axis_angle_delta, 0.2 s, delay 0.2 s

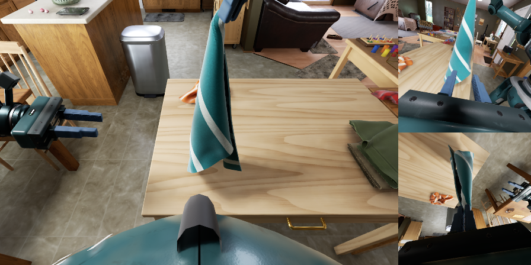R 436 -45 1330, 33 27 -91, -64 77 0, 4. L 400 230 1122, 11 -97 -21, -99 -11 0, 36. Base. Head 0 48. Camera 108 0 1421, 67 0 -74, 0 -100 0

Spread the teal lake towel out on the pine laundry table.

right position: 0.0 0.0 0.0; gripper: 0.6
base: 0.0 0.0 0.0
head: 0.1 0.0
